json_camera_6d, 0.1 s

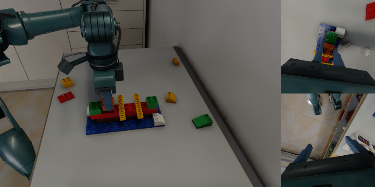R -393 61 190, -2 75 66, 73 -44 52, 110. L -89 21 546, -1 75 66, -15 -65 74, 30. Base. Camera 463, 2 -75 -66
{"right": {"position": [-0.393, 0.061, 0.190], "rotation": [-0.679, -0.493, 0.544, 0.734, -0.440, 0.518], "gripper": 0.110}, "left": {"position": [-0.089, 0.021, 0.546], "rotation": [-0.988, 0.090, -0.125, -0.154, -0.654, 0.741], "gripper": 0.030}, "base": [0.000, 0.000, 0.000]}

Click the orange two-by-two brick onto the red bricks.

{"right": {"position": [-0.393, 0.061, 0.190], "rotation": [-0.679, -0.493, 0.544, 0.734, -0.440, 0.518], "gripper": 0.110}, "left": {"position": [-0.090, 0.024, 0.548], "rotation": [-0.988, 0.091, -0.125, -0.154, -0.654, 0.741], "gripper": 0.021}, "base": [0.000, 0.000, 0.000]}
